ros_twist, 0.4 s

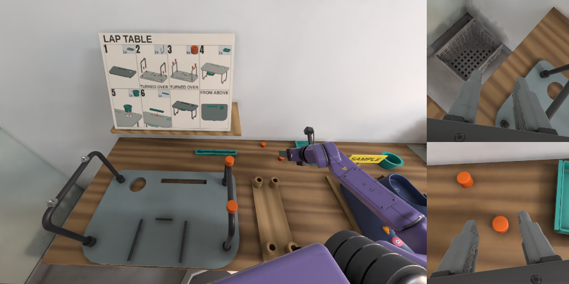R 458 -470 75, 65 -9 -75, -14 -99 1, 50. L 420 432 323, 55 14 -82, 25 -97 0, 40. Base. Head -16 47. Camera 126 -22 621, 66 -19 -73, -28 -96 0

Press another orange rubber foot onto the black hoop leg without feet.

right_twist: {linear: {x: 0.038, y: -0.008, z: -0.100}, angular: {x: 0.00, y: 0.00, z: 0.00}}
right_gripper: {position: 0.050}
left_twist: {linear: {x: 0.000, y: 0.000, z: 0.000}, angular: {x: 0.00, y: 0.00, z: 0.00}}
left_gripper: {position: 0.040}
cmd_vel: {linear: {x: 0.000, y: 0.000}, angular: {z: 0.000}}
head: {pan: 0.00, tilt: 0.00}
